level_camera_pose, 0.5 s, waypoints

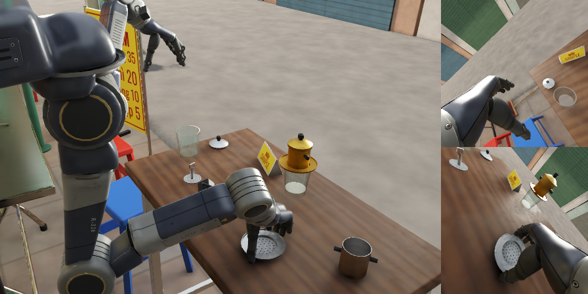R 91 603 679, 1 100 2, 48 -2 87, 91, tips 15 -5 124, 21 100 125, 4 101 125, -12 95 121, -28 95 107. L -163 364 1173, 0 100 0, -84 0 -54, 96, tips 15 12 123, 21 -106 124, 4 -106 125, -13 -107 122, -28 -104 102. Base. Camera 1437, 0 48 88, 100 0 0
R523651420501600502548498587091t500500500i500500500m500500500r500500500l500500500 L459591543500600500416500446096t500500500i500500500m500500500r500500500l500500500 B500500500

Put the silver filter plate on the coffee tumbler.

R523648420501600502548498587076t500509502i500493501m500498500r500499501
